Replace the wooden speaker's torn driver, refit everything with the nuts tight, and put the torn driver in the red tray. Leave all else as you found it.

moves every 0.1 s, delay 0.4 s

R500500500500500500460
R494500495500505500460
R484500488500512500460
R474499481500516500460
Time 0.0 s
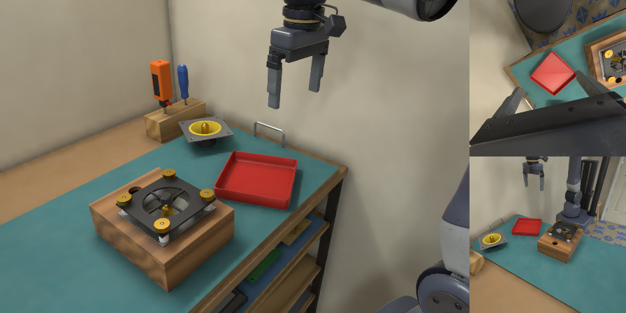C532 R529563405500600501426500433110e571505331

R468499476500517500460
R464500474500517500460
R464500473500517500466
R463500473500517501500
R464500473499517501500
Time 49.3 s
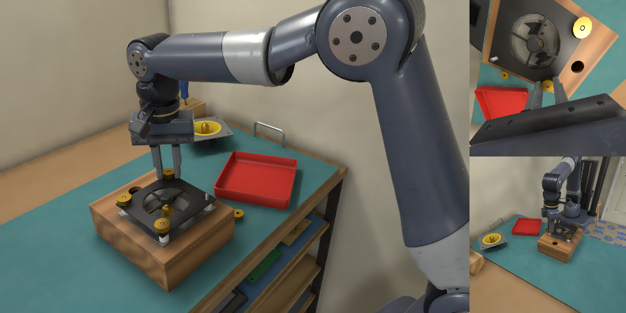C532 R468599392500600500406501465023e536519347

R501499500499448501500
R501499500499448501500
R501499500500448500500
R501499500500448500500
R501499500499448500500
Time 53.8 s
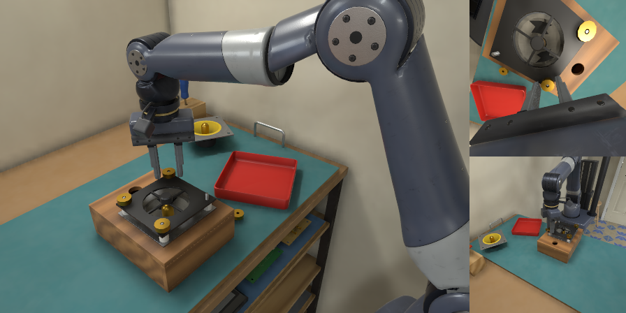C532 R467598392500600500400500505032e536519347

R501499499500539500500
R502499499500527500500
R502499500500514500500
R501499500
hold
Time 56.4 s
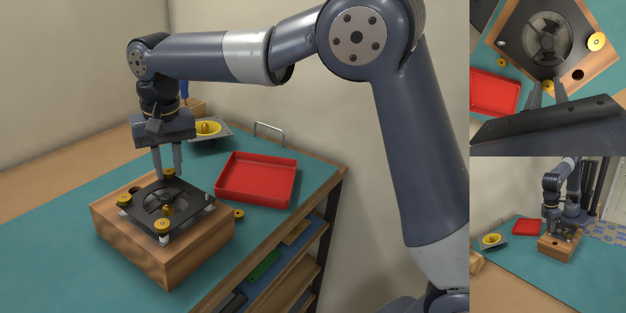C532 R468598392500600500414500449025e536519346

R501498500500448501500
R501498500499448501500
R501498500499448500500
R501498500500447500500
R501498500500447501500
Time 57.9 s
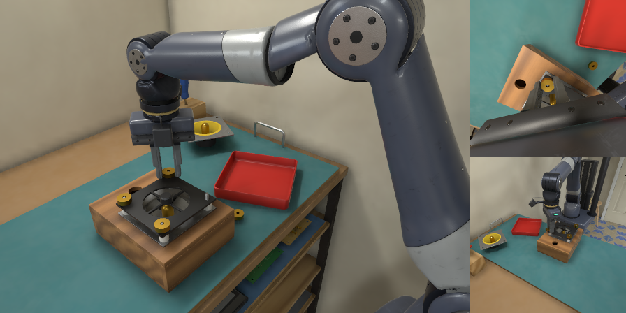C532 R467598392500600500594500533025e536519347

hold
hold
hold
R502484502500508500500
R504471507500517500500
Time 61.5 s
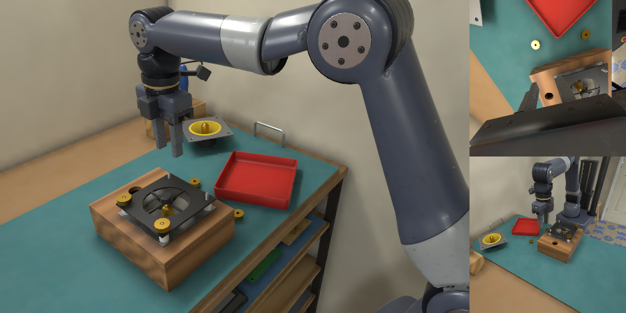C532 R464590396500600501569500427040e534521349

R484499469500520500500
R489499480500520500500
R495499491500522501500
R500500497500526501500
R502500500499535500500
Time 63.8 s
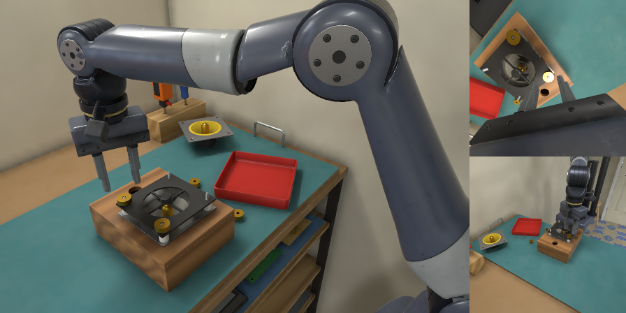C532 R451590373500600500411500455040e528522340

R501508500
R502504500
hold
hold
R501499500500500500460
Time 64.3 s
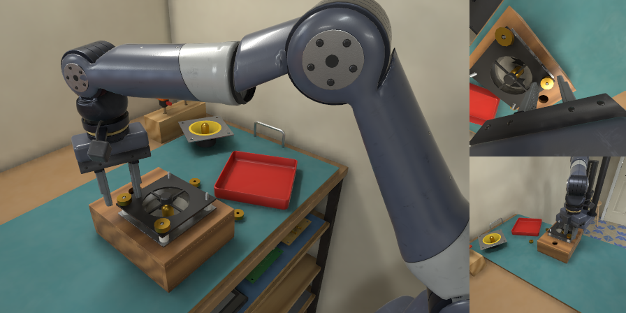C532 R450598372500600500411500455040e527523340

hold
hold
hold
hold
hold
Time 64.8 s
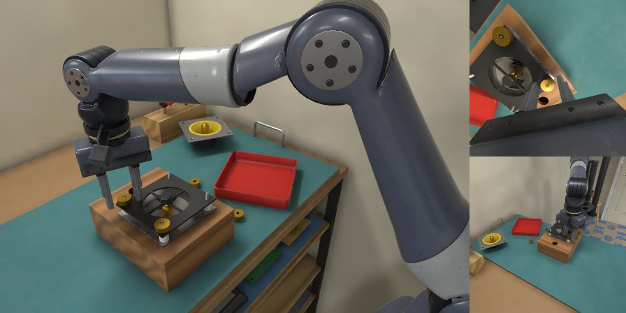C532 R450599372500600500411500455029e526523340

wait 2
R501499500500487501500
R501499500500473501500
R501499500500459501500
R501499500499451501500
R501499500499446501500
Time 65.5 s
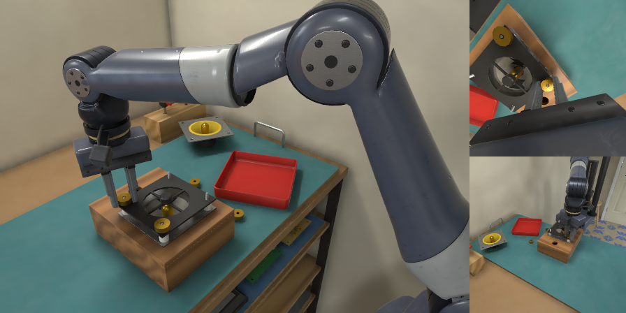C532 R450599373501600500414501449023e527523340

R501499500499445501500
R501499500499446500500
R501499501499445500500
R501499501499446501500
R501499501499447501500
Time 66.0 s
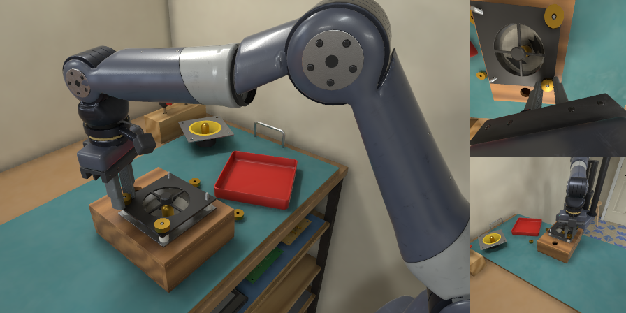C532 R450599372500600500496500400023e527523340

R501499501500446500500
R501499501500446500500
R501499501500446500500
R501499502500445500500
R501499502499445500500
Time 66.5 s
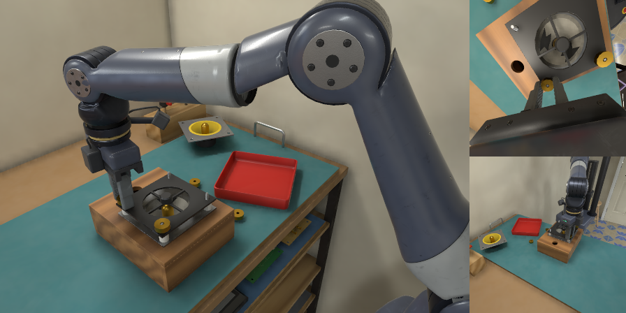C532 R450599372500600500583500444023e527523340

R501499502499447500500
R500499502500446501500
R500499502500448501500
R500499501500459501500
R500499501500473501515
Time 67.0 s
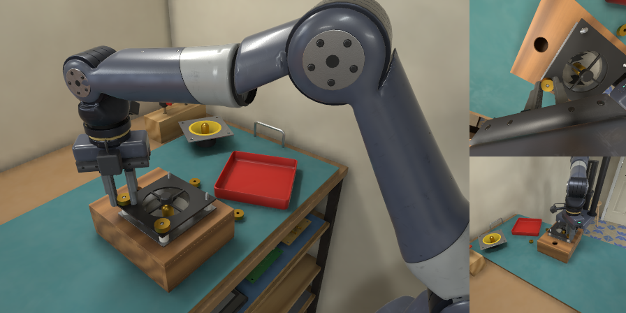C532 R451599372501600500595499532023e527523340

R500499501500485501509
hold
hold
hold
hold
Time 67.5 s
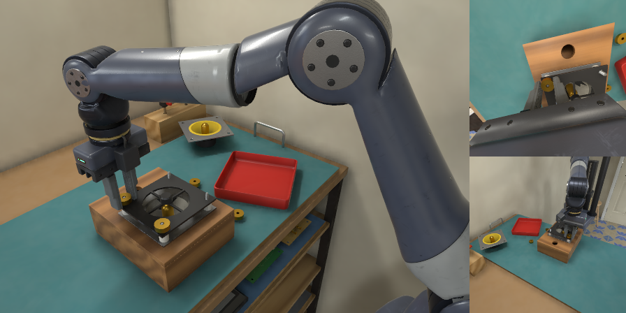C532 R450599372500600501556499583034e527523340

hold
hold
R501499500500502500500
R501499500500513500500
R501499500500526500500
R502499500500539500500
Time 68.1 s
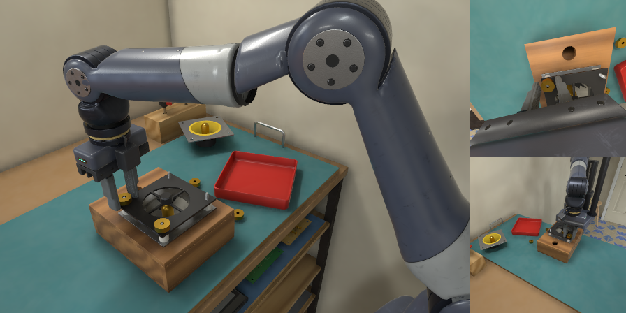C532 R450599373500600500555500583032e527523340

R502499500500547500500
R501499500500551500500
R501499500500553500500
R501500500500553500500
R501500500500553500500
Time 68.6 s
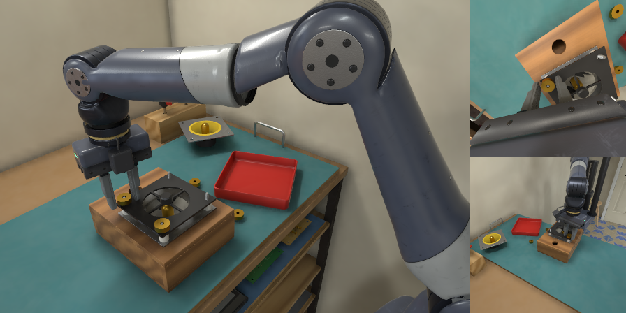C532 R450599372500600500590500543032e527523340

R501499500500553500500
R502499500500552500500
R502499500500552500500
R501499500500552499500
R501499500500552499500
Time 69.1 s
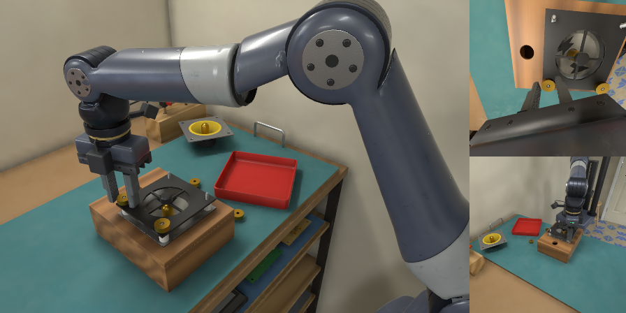C532 R450599372500600500585500448032e527523340

R501499500500553500500
R502499500501553500500
R501499500500552500500
R501499500500552500500
R501499501500552500500
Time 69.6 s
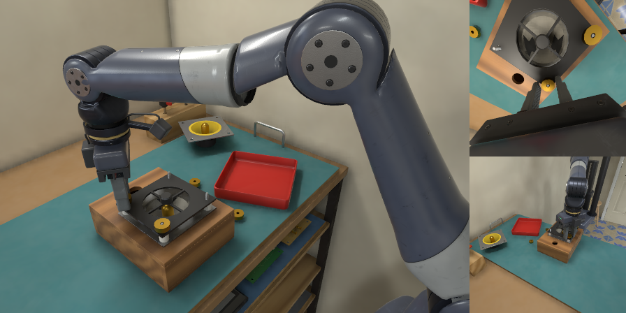C532 R450599372500600500504500400032e527523340

R501499500500552500500
R501499500500553500500
R502499500500553500500
R502499500500552500500
R501499500500552500500
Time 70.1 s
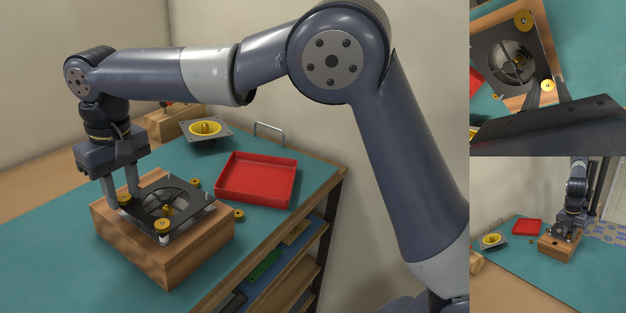C532 R450599373500600500414500449032e527523340

R501499500500552500500
R501500500500552500500
R501499500501552500500
R501499500501552499500
R502499500500550500500
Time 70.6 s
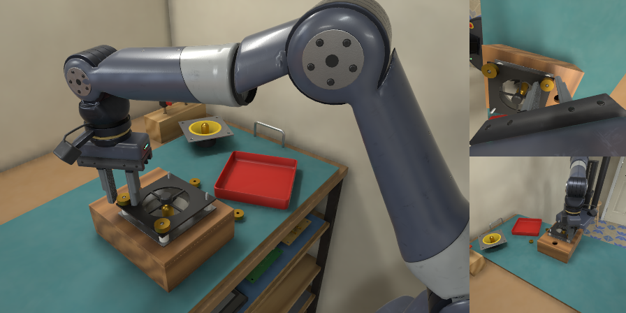C532 R450599373500600500410500543032e527523340

R502500500500540500500
R501499500500528500500
R501499500500513500500
R501499500500504500500
hold
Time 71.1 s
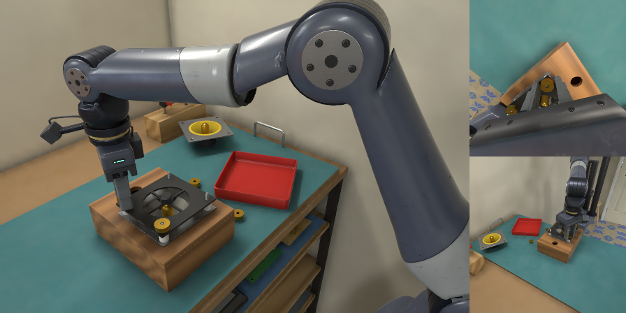C532 R451599373500600500469500595032e527523340

R501499500500500500468
hold
hold
hold
hold
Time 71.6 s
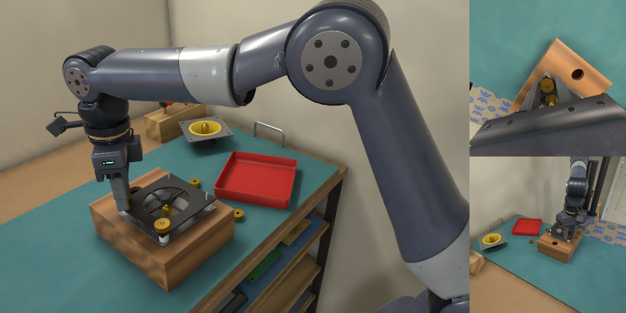C532 R450599373500600500481500598030e526523340

hold
R501499501500487501500
R502499500500473501500
R502499500500460501500
R501499500500452501500
R501499501500448501500
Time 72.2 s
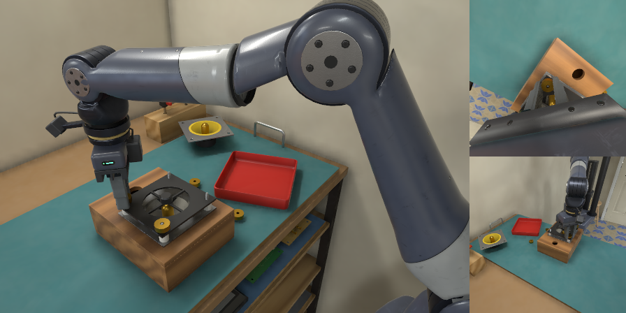C532 R450599372500600500468500595023e526523340

R501499501500447501500
R501499501500448501500
R501499501499448501500
R501499501499447501500
R501499501500448501500
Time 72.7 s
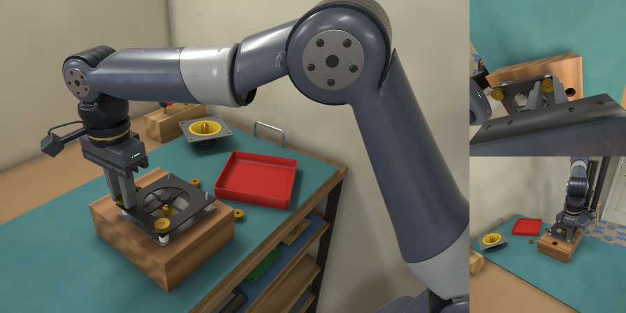C532 R450599372500600500409500542023e527523340

R501499501500447501500
R500499501500448501500
R500499501500448501500
R500499501499447501500
R500499501499447501500
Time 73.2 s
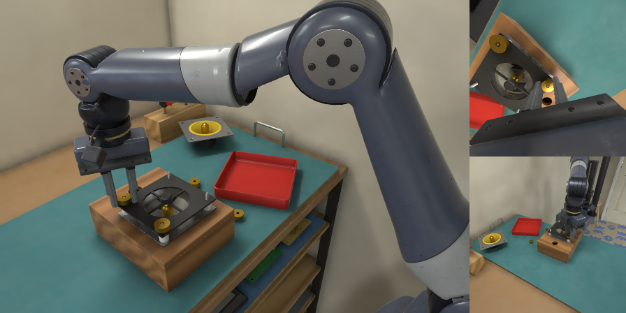C532 R451599372500600500415500448023e527523340

R500499501499448501500
R500499500500448501500
R500499500499448501500
R500499500499447501500
R500499500499447501500
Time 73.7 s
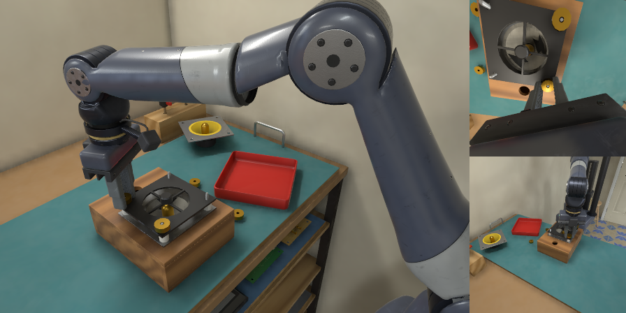C532 R451599372500600500496500400023e527523340

R500499500499448500500
R500499500499448500500
R500499500499447501500
R500499499499447501500
R501499499500447501500
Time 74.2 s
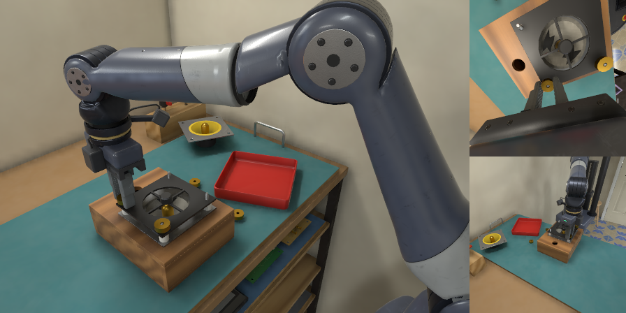C532 R451599373500600500580500440023e527523340

R501499499500448501500
R501499499499449501500
R501499499499450500500
R501499499499460500500
R501499500499473501515
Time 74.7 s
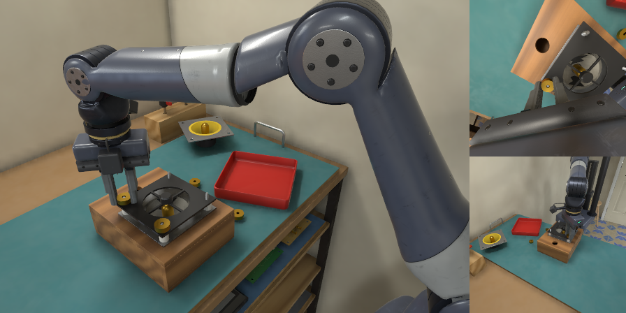C532 R450599373500600500594500534023e527523340

R501499500499486501509
R501499500500495500500
hold
R502500500500502500500
R502500500500513500500
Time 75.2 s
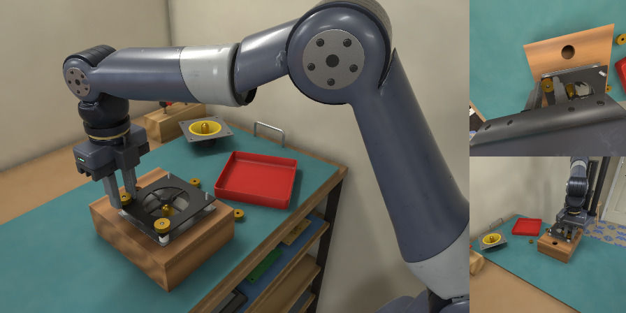C532 R450599372500600500556500583032e527523340

R501499500500526500500
R501499500500539500500
R501499500500548500500
R502499500500551500500
R501499500500553500500
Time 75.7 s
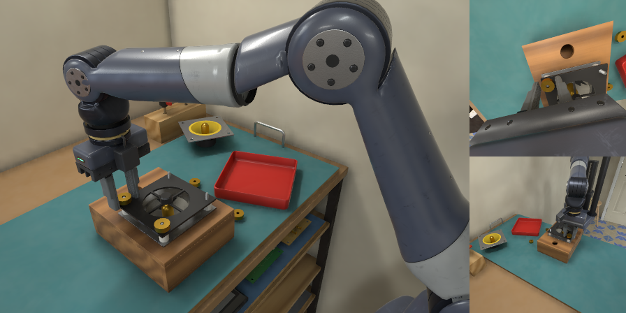C532 R450599372500600500570500572032e527523340

R501499500500552500500
R501499500500553500500
R502499500500553500500
R502499500501552500500
R501499500501553500500
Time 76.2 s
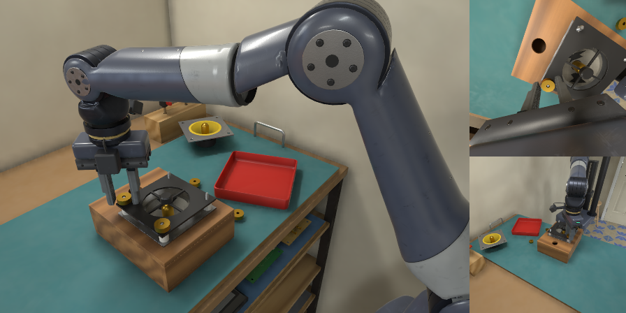C532 R450599372500600500597500475032e527523340

R501499500500552500500
R501499500500552500500
R501499500500553500500
R501499500500552500500
R502499500500553500500
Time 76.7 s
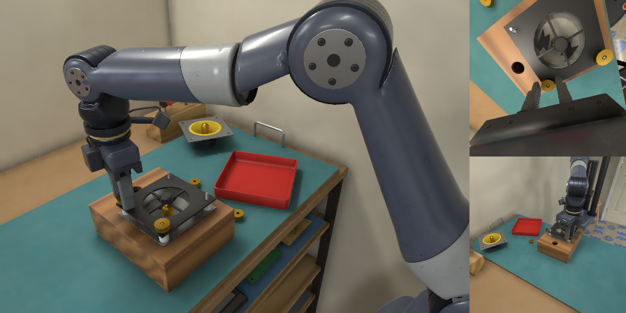C532 R450599372500600500543500410032e527523340

R502499500500553500500
R501499500500552500500
R501499500500553500500
R501500500500552500500
R501499500500552500500
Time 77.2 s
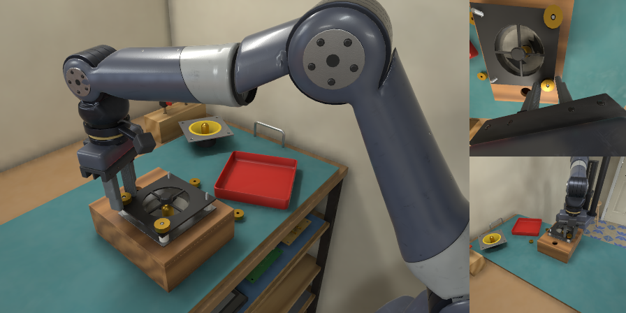C532 R450599372500600500449500414032e527523340

R501499500500552500500
R502499500500552500500
R502500500500553500500
R501499500500553500500
R501499500501552500500
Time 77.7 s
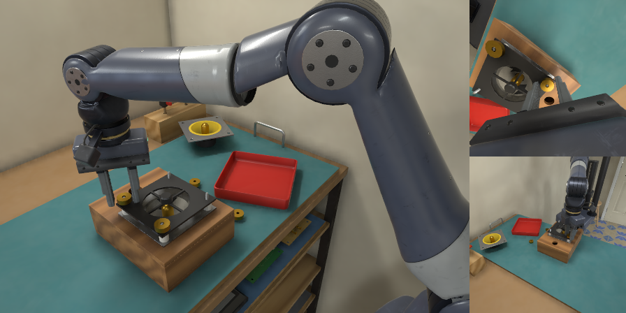C532 R450599372500600500400500505032e527523340

R501499500501552500500
R501499500500548500500
R501499500500530500500
R502499500500511500500
hold
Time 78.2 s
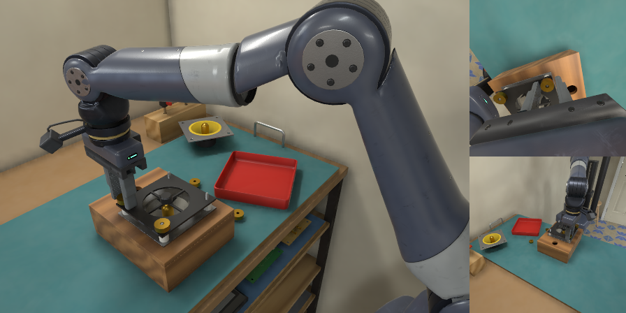C532 R450599372500600500441500581032e527523340

R501499500
R501499500500501500500
R501499500500509500500
R501499500500516500500
R501499500500512500500
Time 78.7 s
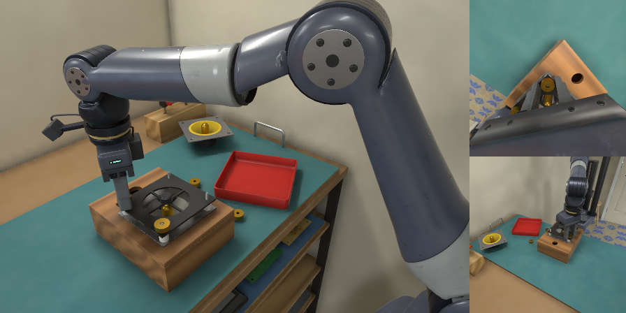C532 R450599372500600500465500594032e527523340

hold
hold
R502500500500500500468
hold
hold
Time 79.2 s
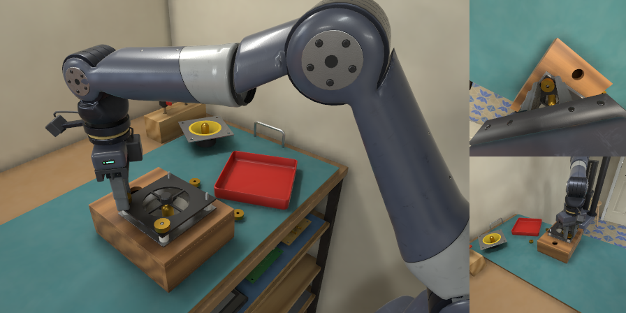C532 R450599372500600500480500598032e527523340

hold
hold
hold
R501499500500487501500
R501499500500473501500
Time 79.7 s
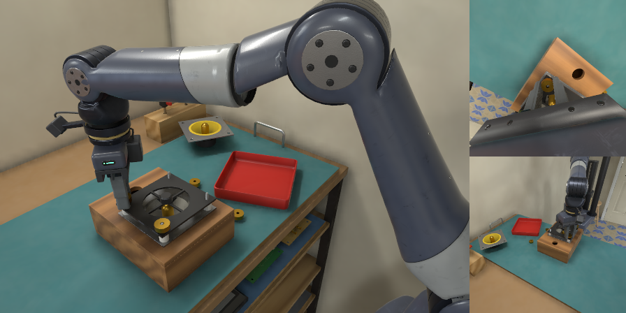C532 R450599372501600500481500598023e527523340

R501499500500461501500
R501499500500453501500
R501498500500449501500
R501498500499447501500
R501499500499448501500
R501499500499447501500
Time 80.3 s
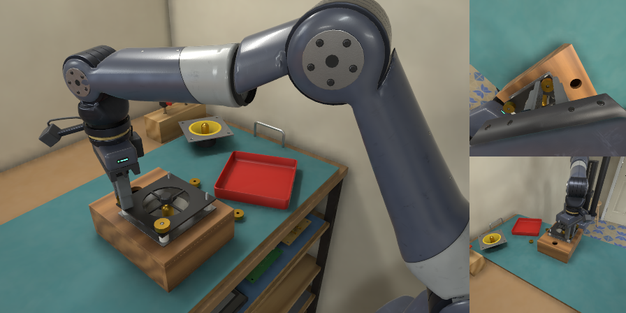C532 R450599372500600500433500574023e527523340

R501499500500447500500
R501499500500448500500
R501499500499447501500
R501499500499448501500
R501499500500447500500
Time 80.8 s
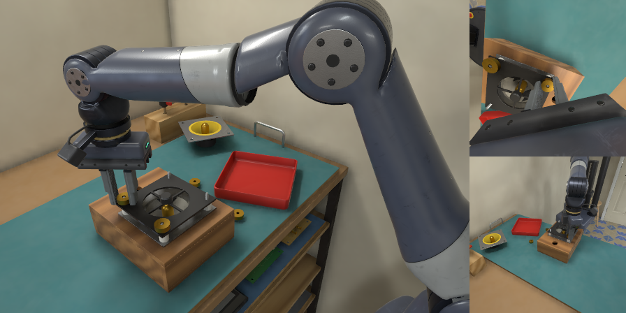C532 R451599372500600500401500485023e527523340

R501499500500447500500
R501499500499447501500
R501499500499447501500
R501499500499449500500
R500499500499448500500
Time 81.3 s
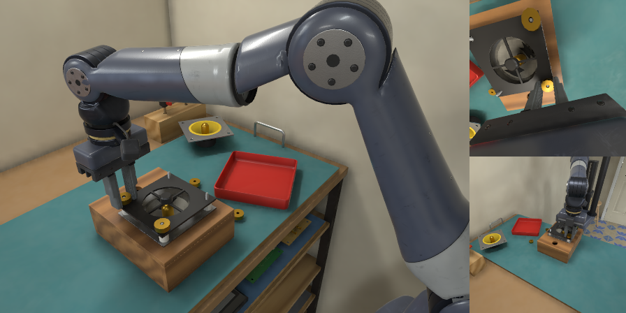C532 R451599372500600500457500410023e527523340

R500499500499447500500
R500499500499448501500
R501499500499448501500
R501498500499448500500
R501499500500448500500
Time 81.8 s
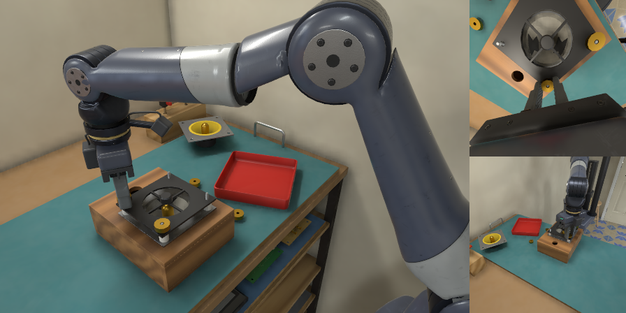C532 R451599372500600500552500415023e527523340

R501499500500448500500
R501499500499447500500
R501499500499448500500
R501499500499447500500
R501499500499449501500
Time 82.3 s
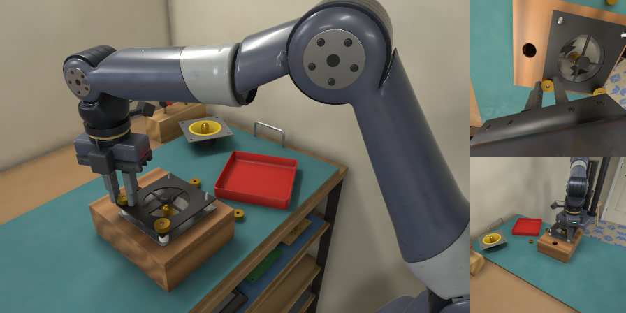C532 R450599372500600500600500505023e527523340

R501499500499461501500
R501499500500474501515
R501499500500486501509
hold
hold
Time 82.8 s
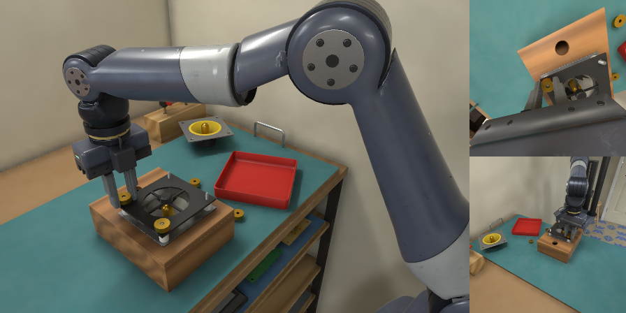C532 R450599372500600500565500576023e527523340

R501499500500502500500
R501499500500513500500
R501499500500526500500
R502499500500539500500
R502499500500548500500
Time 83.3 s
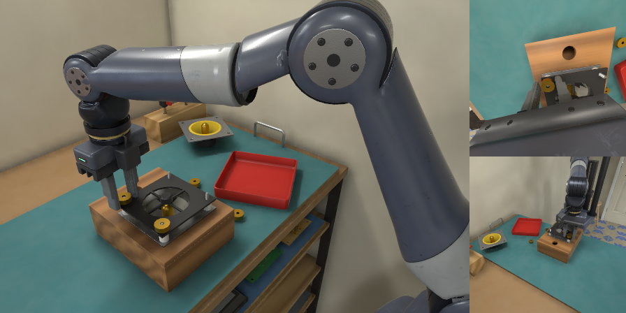C532 R450599372500600500556500583032e527523340

R501499500500552500500
R501499500500552500500
R501499500500553500500
R501499500500552500500
R501499500500552500500
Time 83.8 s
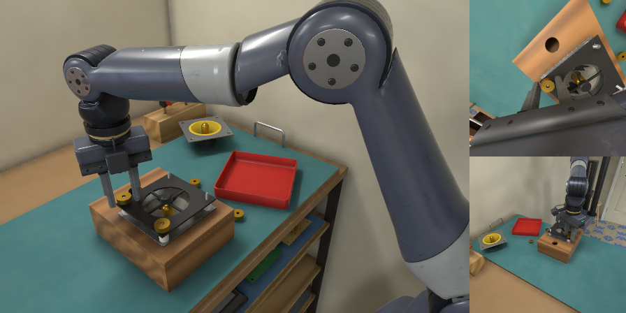C532 R450599372500600500597500524032e527523340

R502499500500552500500
R502499500500552500500
R501499500500552500500
R501499500500551500500
R501499500500552499500
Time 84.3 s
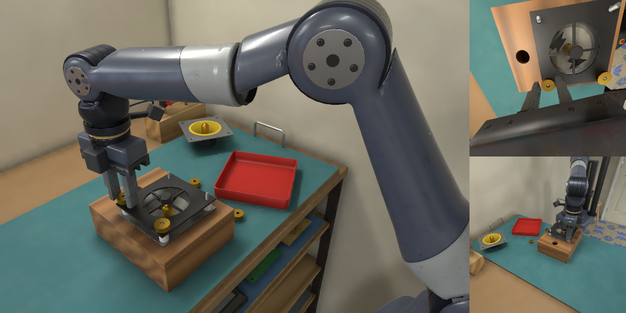C532 R450599372500600500574500432032e527522340

R501499500500552499500
R501500500500552500500
R502500499500553500500
R502499500500553500500
R501499500500553500500
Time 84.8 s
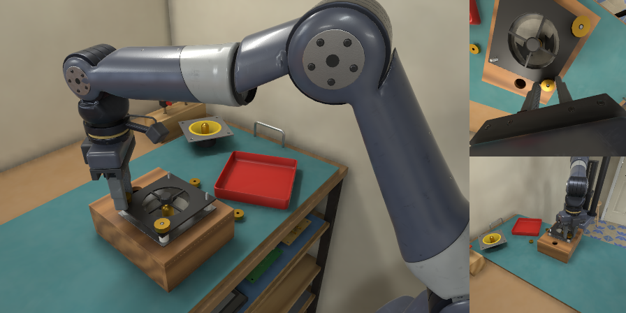C532 R450599373500600500486500401032e527523340

R501499500501552500500
R501499500501553500500
R501499500500552500500
R502499500500552500500
R502499500500552500500
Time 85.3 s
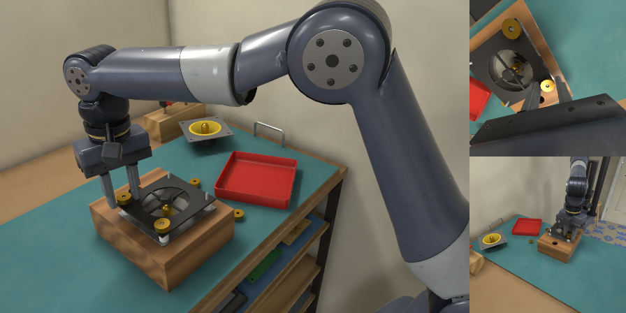C532 R450599372500600500409500458032e527523340

R501499500500553500500
R501499500500550500500
R501499500500539500500
R502499500500527500500
R501499500500514500500
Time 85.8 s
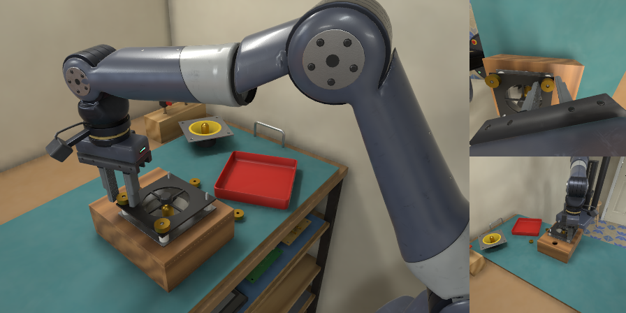C532 R450599372500600500414500552032e527523340

R501499500
hold
hold
R502499500501500500468
hold
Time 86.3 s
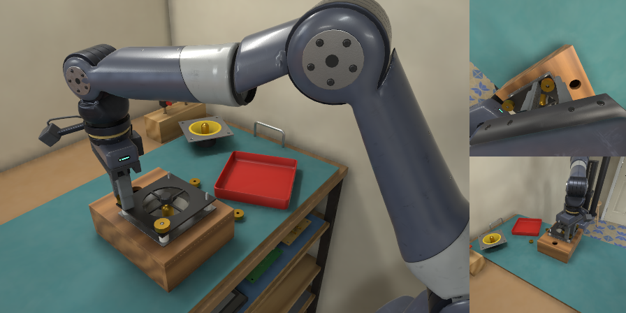C532 R450599372500600500444500583032e527523340

R501499500
hold
hold
hold
hold
hold
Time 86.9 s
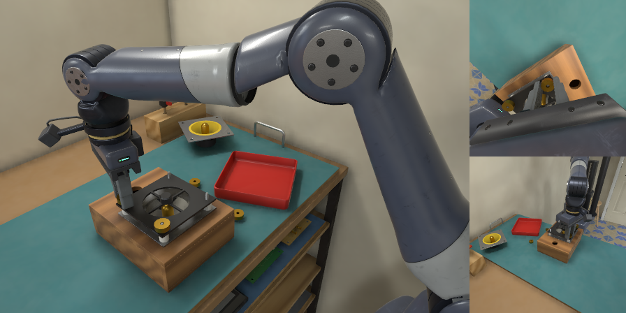C532 R450599372500600500444500583025e527523340

R501499500499487501500
R501499500499472501500
R501499500500459500500
R501499500500451500500
R501499500500446500500
R501499500499445500500
R501499500499445500500
R501498500500446500500
